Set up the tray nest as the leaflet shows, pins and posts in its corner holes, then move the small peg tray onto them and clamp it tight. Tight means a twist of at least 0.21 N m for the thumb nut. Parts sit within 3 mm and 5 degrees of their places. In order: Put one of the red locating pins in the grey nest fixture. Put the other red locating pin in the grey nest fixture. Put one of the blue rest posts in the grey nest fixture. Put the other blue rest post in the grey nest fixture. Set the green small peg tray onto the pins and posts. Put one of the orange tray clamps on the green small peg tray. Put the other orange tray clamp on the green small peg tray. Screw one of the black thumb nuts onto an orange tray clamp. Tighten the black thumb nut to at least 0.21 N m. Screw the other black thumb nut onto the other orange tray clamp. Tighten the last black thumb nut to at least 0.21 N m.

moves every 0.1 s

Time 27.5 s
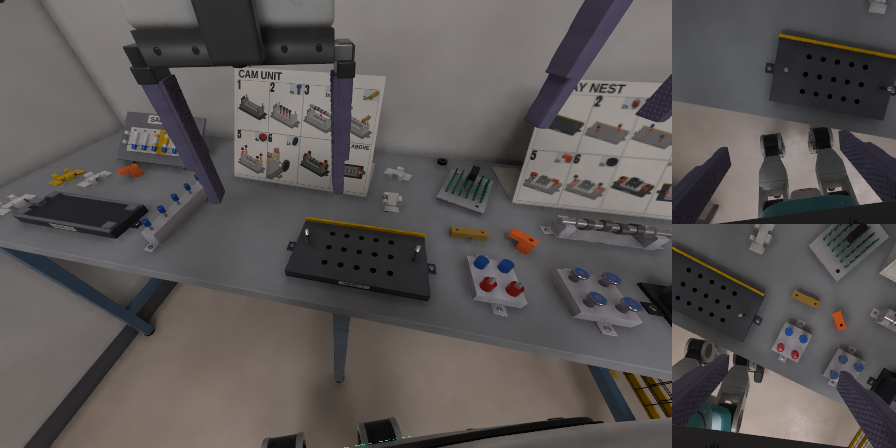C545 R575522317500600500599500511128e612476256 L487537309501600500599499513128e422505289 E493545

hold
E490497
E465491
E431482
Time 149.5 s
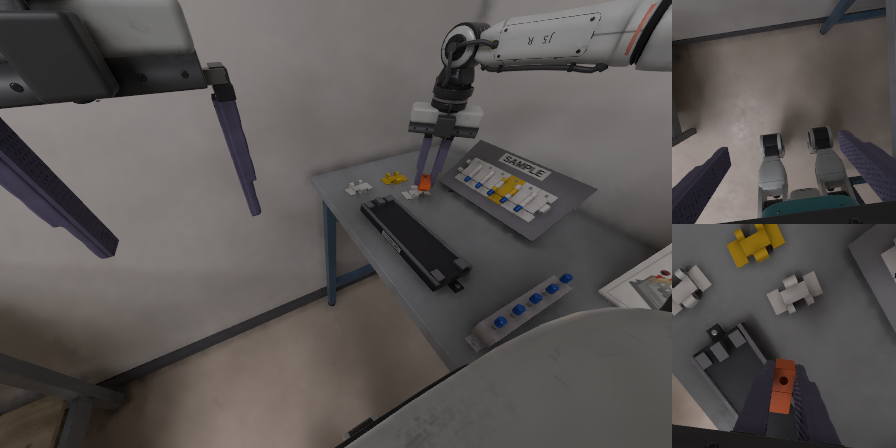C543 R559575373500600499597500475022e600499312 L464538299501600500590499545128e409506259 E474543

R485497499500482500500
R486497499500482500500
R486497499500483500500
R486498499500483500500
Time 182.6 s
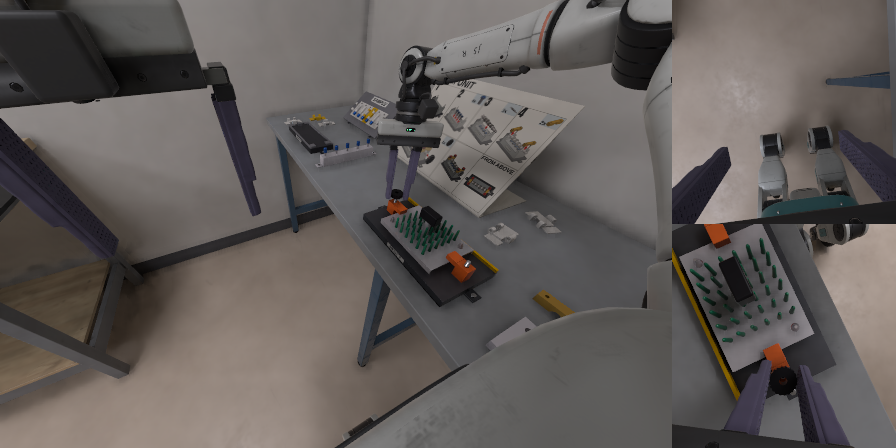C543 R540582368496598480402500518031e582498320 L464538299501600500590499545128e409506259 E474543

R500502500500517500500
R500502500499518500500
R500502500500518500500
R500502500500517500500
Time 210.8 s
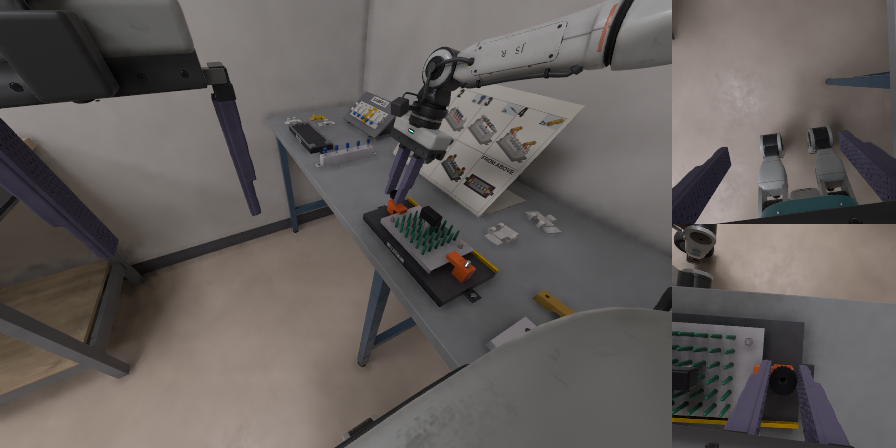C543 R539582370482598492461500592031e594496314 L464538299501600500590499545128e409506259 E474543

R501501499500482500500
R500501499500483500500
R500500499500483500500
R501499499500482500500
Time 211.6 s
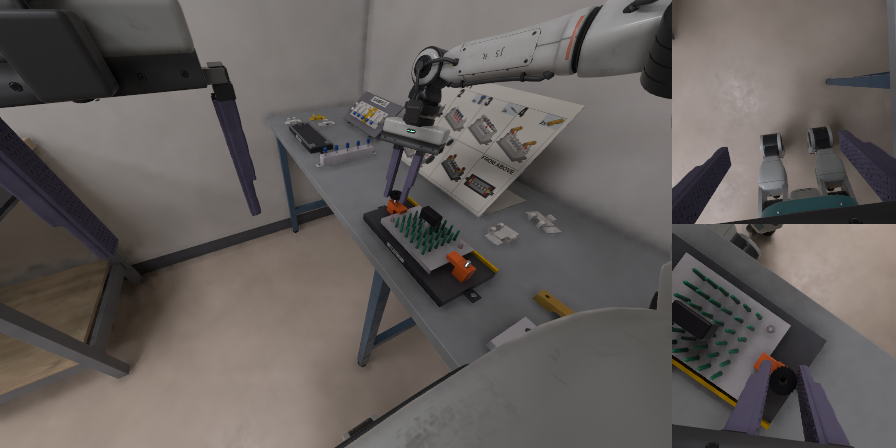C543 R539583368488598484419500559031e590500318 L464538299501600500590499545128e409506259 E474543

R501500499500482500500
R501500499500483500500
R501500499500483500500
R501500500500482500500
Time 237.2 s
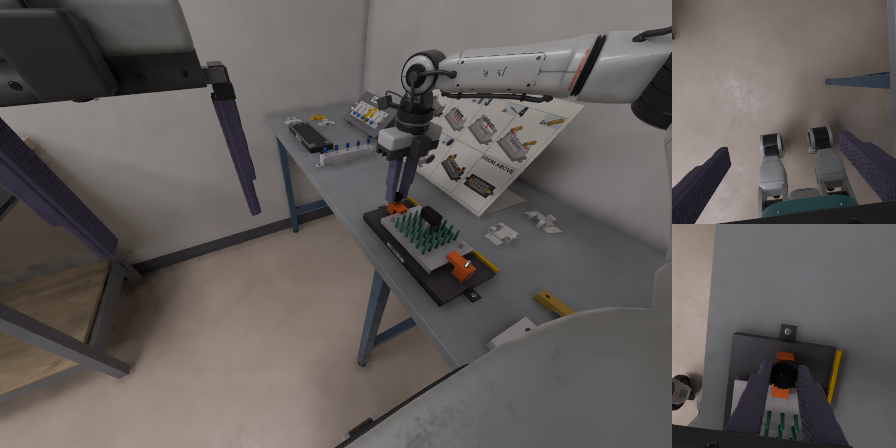C543 R543584371501600500590499543030e597508318 L464538299501600500590499545128e409506259 E474543

R500502500499522500497e500501501
R500503499500542500500
R500503499500552500497
R500502499500554500500
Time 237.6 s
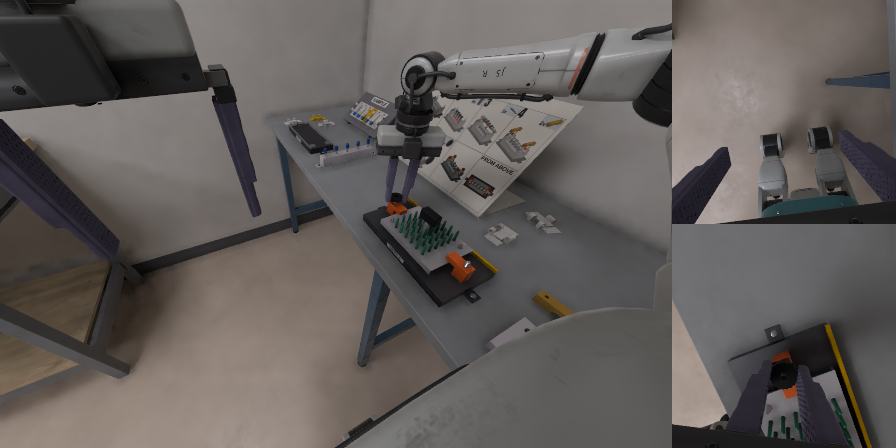C543 R544585370500600500598500483030e596507318 L464538299501600500590499545128e409506259 E474543

R500502499500554500500e498497499
R500502499499554500497
R500502499499554501497
R500502499500553500500
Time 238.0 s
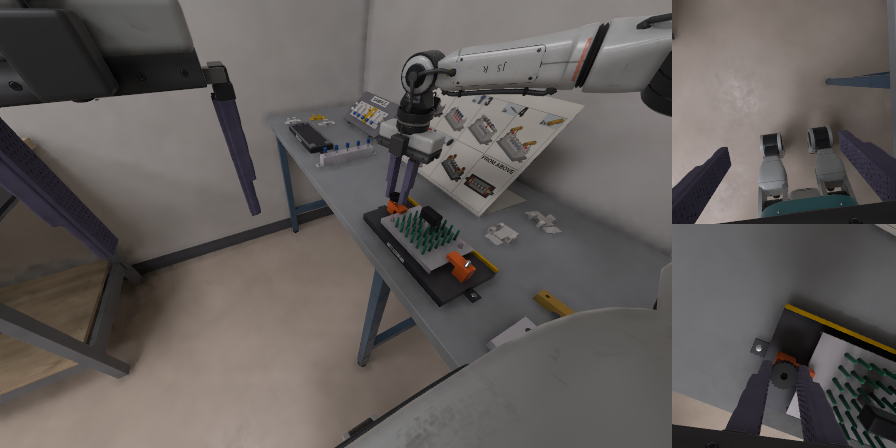C543 R543584368500600500556500417030e595504317 L464538299501600500590499545128e409506259 E474543

R500502500500553500500
R500502500500554500500e497495499
R500502499500554500497
R500502499500554500497
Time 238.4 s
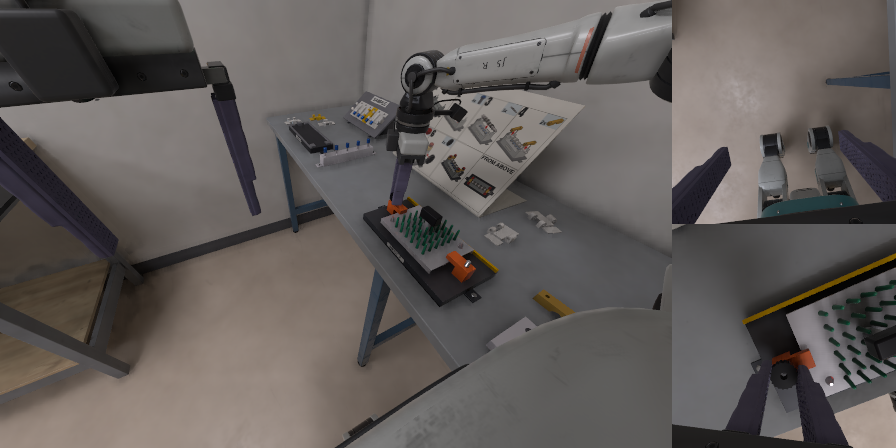C543 R542584368500600500479500402029e593501317 L464538299501600500590499545128e409506259 E474543

R500502499500554500500
R500502500500553500497e496494499
R500502500500553500500
R500502499500554500497
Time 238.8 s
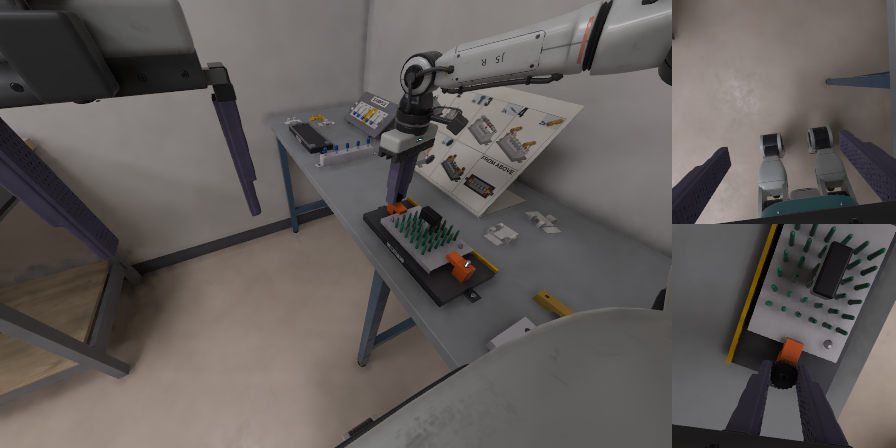C543 R540584368500600501415500447029e591498316 L464538299501600500590499544128e409506259 E474543

R500502499500554500497
R500502499500554500500e495493498
R500502500500554500500e499499500
R500502500500553500500e499500500
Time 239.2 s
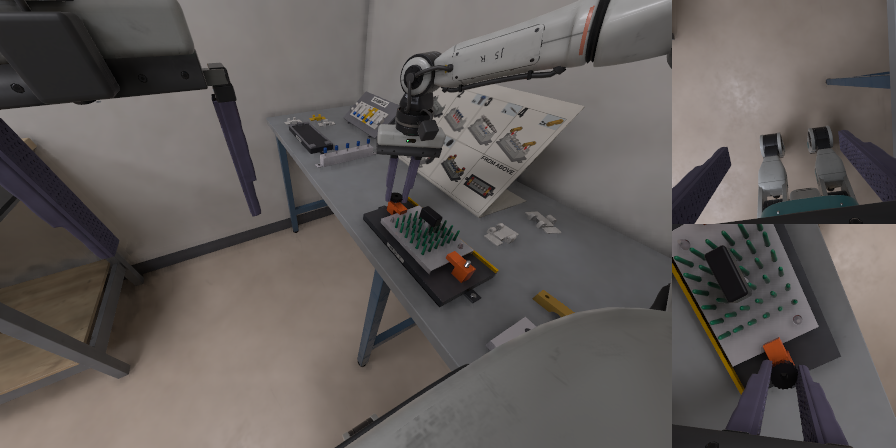C543 R540585370500600501403500524029e589495315 L464538299501600500590499545128e409506259 E474543

R499502500500553501500e500501500
R499502500500554500497e500500500
R499502500500554500500e500501501
R499502500500553500500e500500500
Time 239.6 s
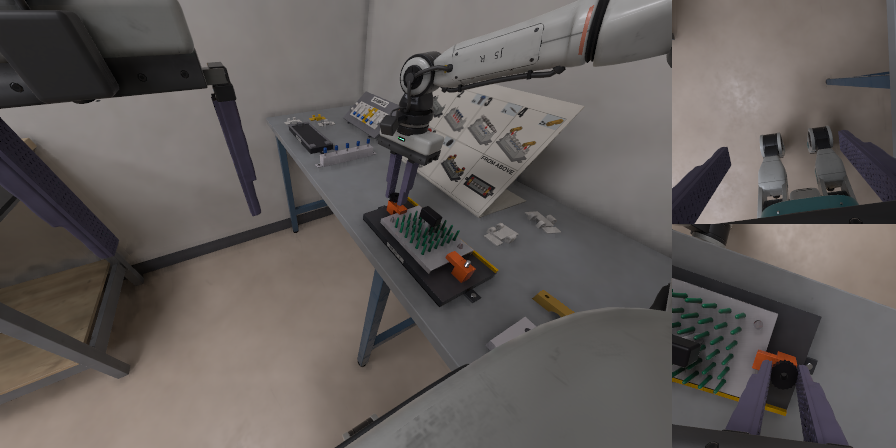C543 R541585371501600501450499587029e589495315 L464538299501600500590499545128e409506259 E474543

R500502500500553501500e500501500
R499502500500554501500
R499502500500554500500e494493499
R500502500500550500500
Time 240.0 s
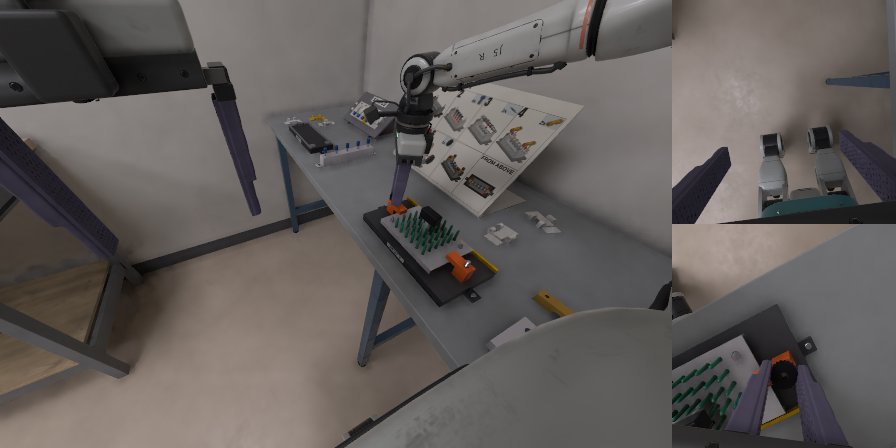C543 R542585371501600501527499596029e588493315 L464538299501600500590499544128e409506259 E474543

R500502500500531500500
R500502500500512500500
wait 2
R500502500500500500513
hold
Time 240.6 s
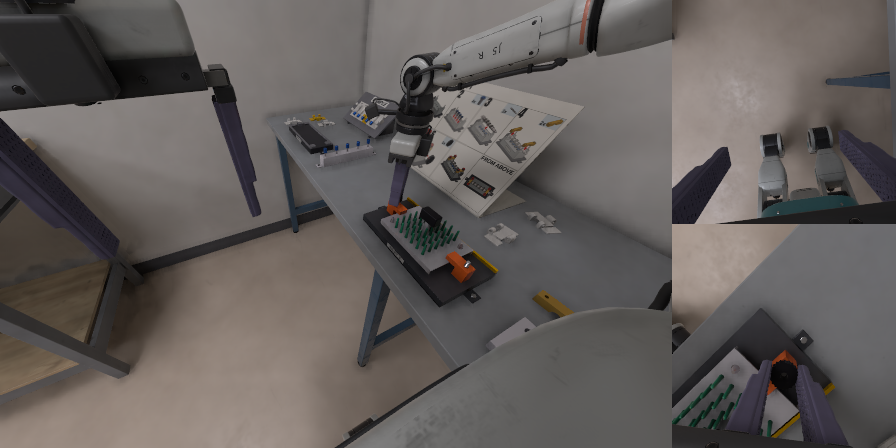C543 R542585371501600501545499589029e586491314 L464538299501600500590499545128e409506259 E474543

hold
hold
hold
hold
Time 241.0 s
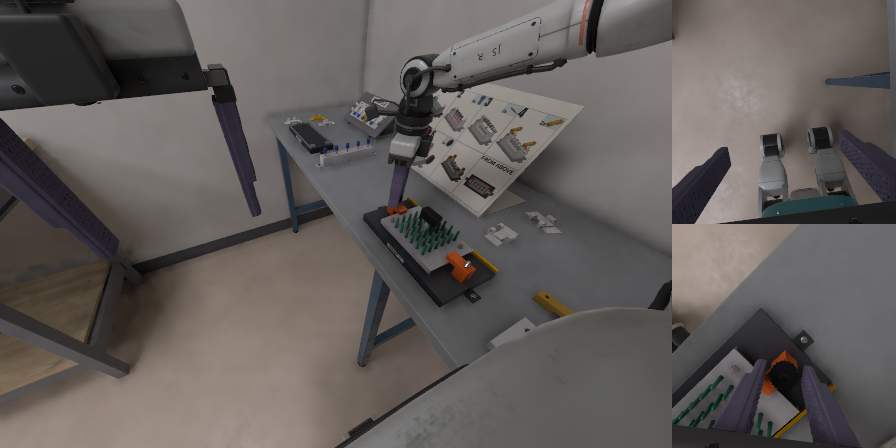C543 R542585371501600500545499589042e586492314 L464538299501600500590499545128e409506259 E474543

R500500500500496500500
R499500500500477500500
R500500500500457500500
R500500500500449500500
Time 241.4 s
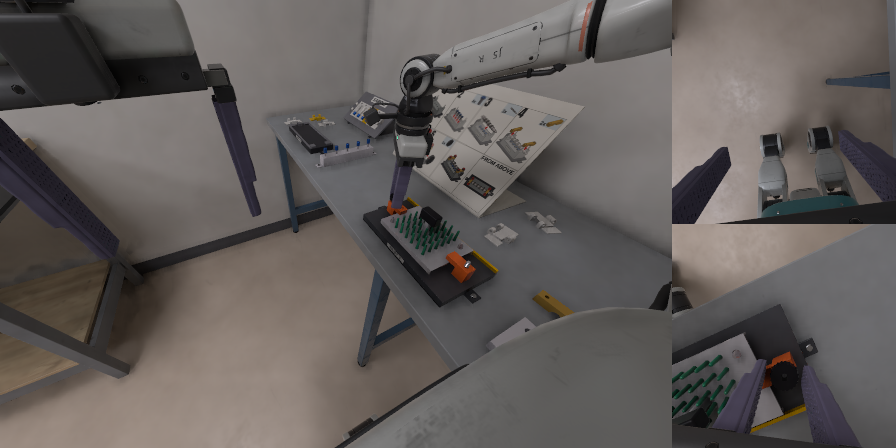C543 R542585371501600501503499600042e588493315 L464538299501600500590499545128e409506259 E474543

R500500500500447500500e510513503
R500500500500447500500
R500500500500447500500
R500500500500447500500
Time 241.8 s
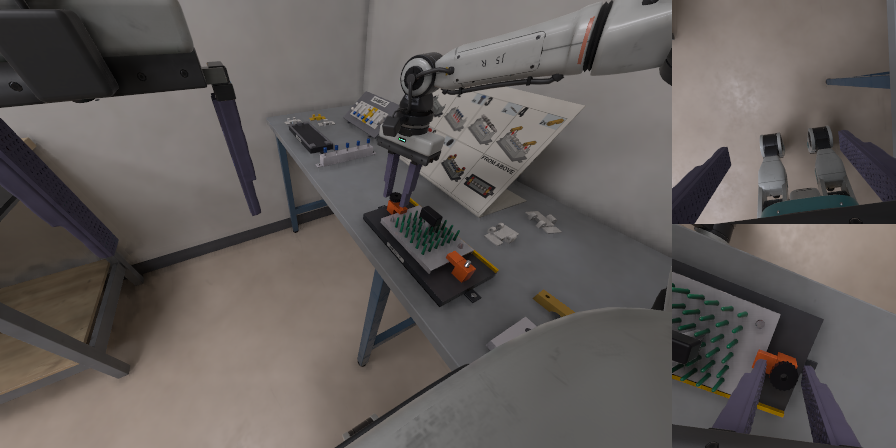C543 R540585370500600501430499572042e591498316 L464538299501600500590499545128e409506259 E474543

R500500500500447500500
R500500501500447500500e506511503
R500500500500447500500
R500500500500447500500
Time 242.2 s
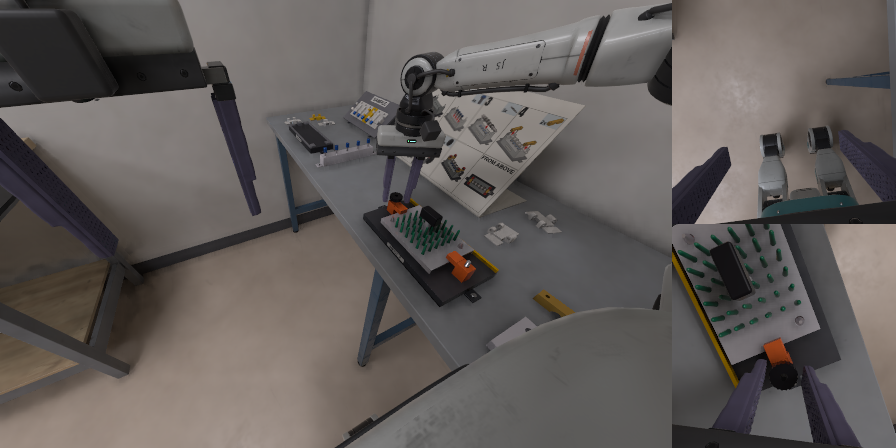C543 R540585369500600501400500500042e594502317 L464538299501600500590499545128e409506259 E474543

R500500500500447500500
R500500500500447500500e504509502
R500500500500447500500
R501500500500447500500
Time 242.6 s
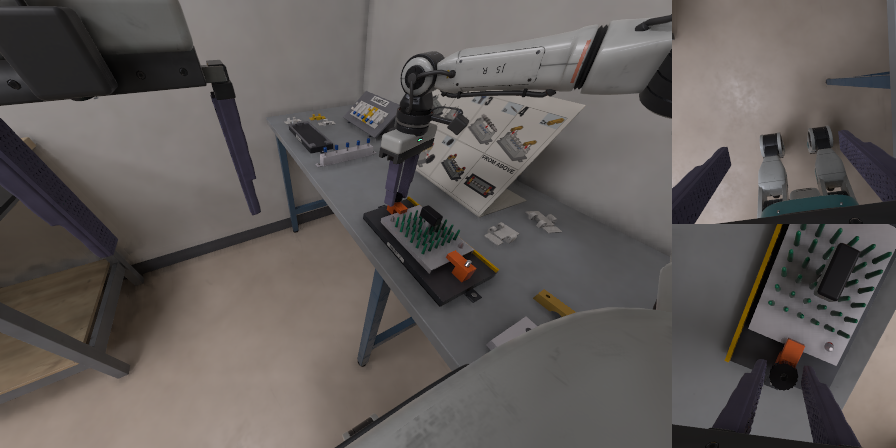C543 R541585368500600500431500428042e595505318 L464538299501600500590499545128e409505259 E474543

R500500500500447500500
R500500500500447500500e503507502
R500501500500447500500
R500500500500447500500e499499500
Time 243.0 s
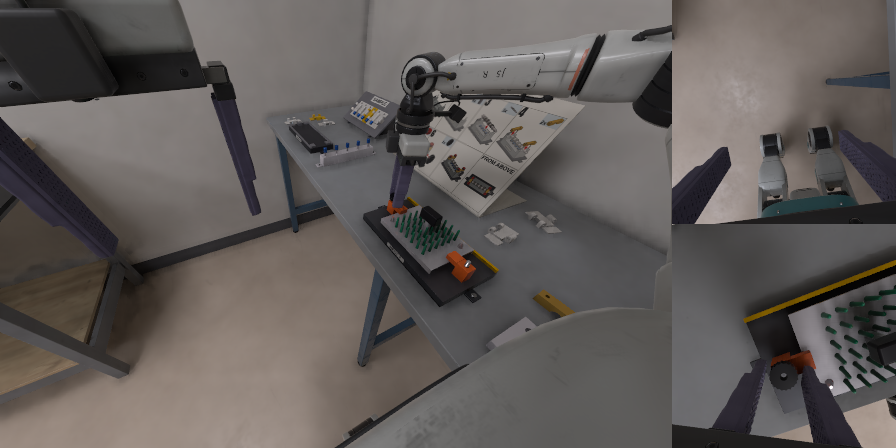C543 R542585368499600500503500400042e596507318 L464538299501600500590499544128e409505259 E474543

R500500500500446500500
R499499500500447500500
R500500500500447500500e499498501
R500500500500447500500
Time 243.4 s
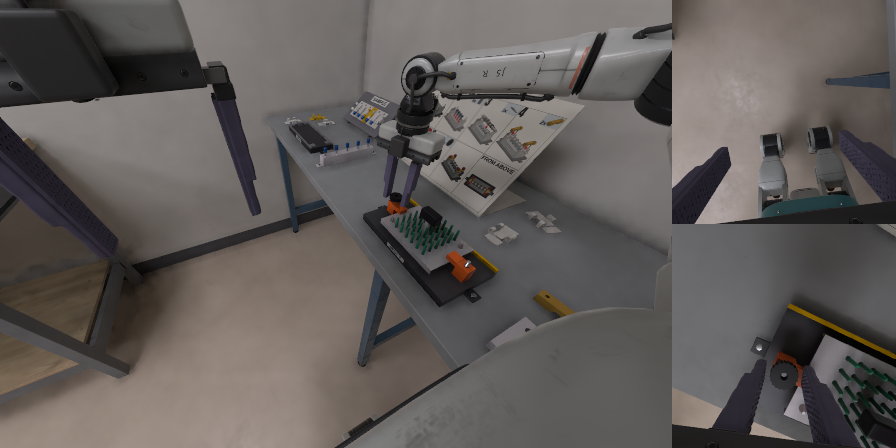C543 R543585368500600500574500433042e596507318 L464538299501600500590499544128e409506259 E474543

R500499500500447499500
R501500500500447499500
R500500500500447500500e499498500
R500500500500447500500
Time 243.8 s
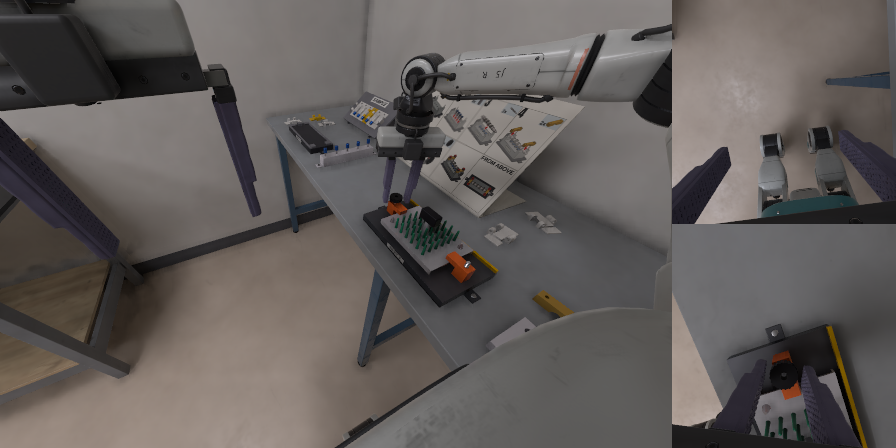C543 R544585370500600500600500507042e596507318 L464538299501600500590499545128e409506259 E474543

R499499500500450500500
R500500500500469500500
R500501500500489500500
hold
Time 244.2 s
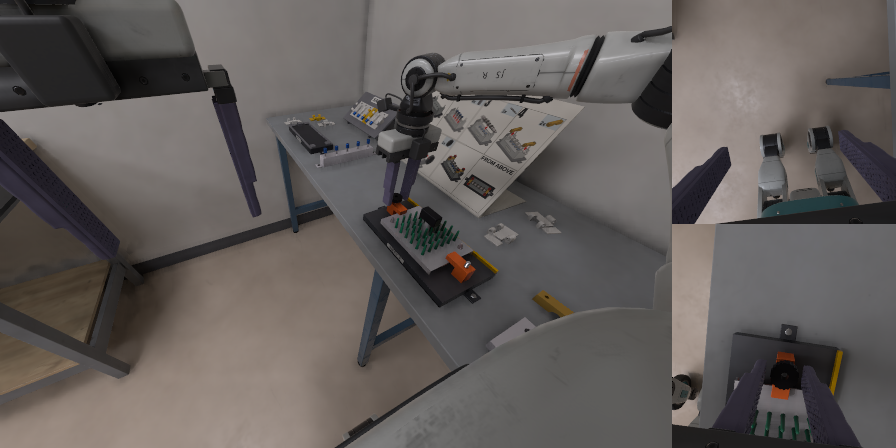C543 R543585370500600500590500544042e596507318 L464538299501600500590499545128e409506259 E474543

R500500500500500500497
hold
hold
R500500500500501500497
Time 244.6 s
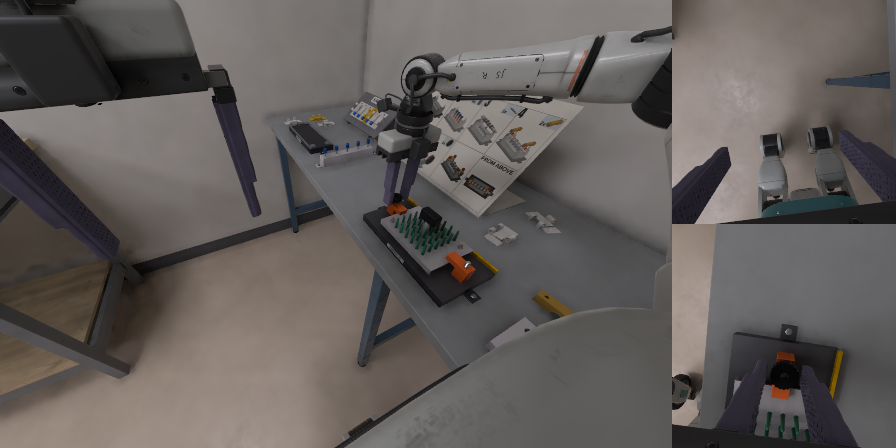C543 R543585370500600500590500544036e596507318 L464538299501600500590499545128e409506259 E474543

hold
R500500500500500500497
hold
R500500500500500500497
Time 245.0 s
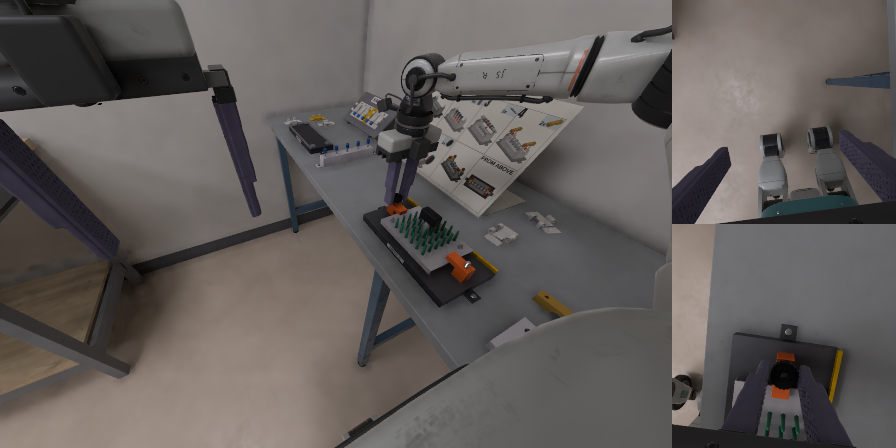C543 R543585370500600500590500543031e596507318 L464538299501600500590499545128e409506259 E474543

hold
R500500500500500500497
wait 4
R500500500500522500500
R500500500500544500500
